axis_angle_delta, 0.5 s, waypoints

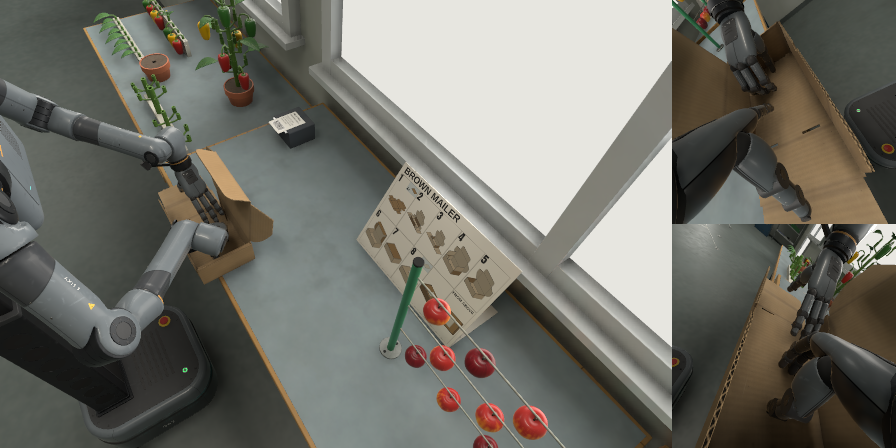R 419 -79 819, 1 0 -100, 32 95 0, 49, tips 17 14 124, 27 80 125, 6 80 124, -16 80 121. L 425 123 834, -6 23 -97, -21 95 24, 96, tips 17 13 122, 33 -143 96, 6 -154 101, -22 -145 96. Base. Camera 324 -862 1895, 34 50 -80, 84 -54 2

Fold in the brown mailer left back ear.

right position: -0.1 -0.1 -1.0; rotation: 0.97 -0.07 0.24 1.0; gripper: 3.4; thumb: -0.1 0.7 0.0; index: 0.0 0.0 0.0; middle: 0.0 0.1 0.0; ring: 0.0 0.0 0.0
left position: -1.7 2.9 6.1; rotation: -0.22 -0.38 0.90 0.2; thumb: 0.0 0.0 0.0; index: 0.0 0.0 0.0; middle: 0.0 0.1 0.0; ring: 0.0 -0.4 -0.6
base: 0.0 0.0 0.0
